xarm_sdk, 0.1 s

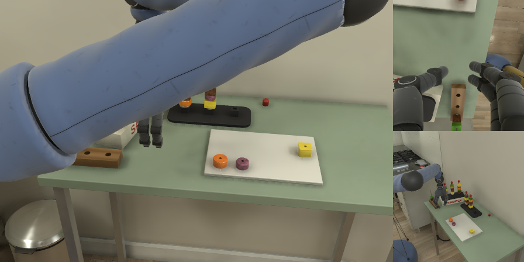R 519 -461 96, -2 3 -100, -100 9 2, 41, tips 0 -32 177, 15 31 178, -15 31 178. Base. Camera -336 -565 674, 83 0 -56, 1 -100 1
arm.set_servo_cartesian([519.0, -461.0, 96.0, 178.7, 1.3, -95.4])
arm.set_gripper_position(227)
arm.move_thumb(0.0, -32.1, 176.7)
arm.move_index(15.2, 30.9, 178.3)
arm.move_middle(-15.2, 31.3, 178.4)
base.move(0.0, 0.0, 0.0)

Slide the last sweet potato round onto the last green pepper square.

arm.set_servo_cartesian([515.4, -516.9, 95.5, 178.7, 0.3, -95.4])
arm.set_gripper_position(226)
arm.move_thumb(0.0, -32.2, 176.7)
arm.move_index(15.2, 31.1, 178.3)
arm.move_middle(-15.2, 31.4, 178.3)
